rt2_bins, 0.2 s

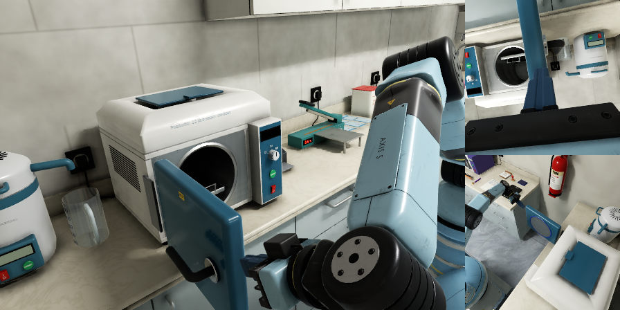R 218 791 228, 88 -1 -47, 1 100 0, 0. Camera -88 1032 567, 75 -55 -37, -61 -79 -8

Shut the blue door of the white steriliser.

0 142 152 129 128 128 128 254
